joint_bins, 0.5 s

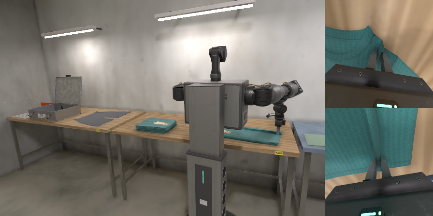R joints 91 25 -125 64 -59 16 -136, 625 -325 15, 0 0 -100, 100 -2 0, 14. L joints 89 19 -123 56 -61 17 40, 645 286 14, 1 0 -100, 100 -2 1, 14. Torso joints 732. Base. Camera -1199 -413 646, 82 53 -23, 54 -84 -6

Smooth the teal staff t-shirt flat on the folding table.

129 132 130 138 128 122 132 17 129 131 129 134 126 126 130 16 128 128 128 128
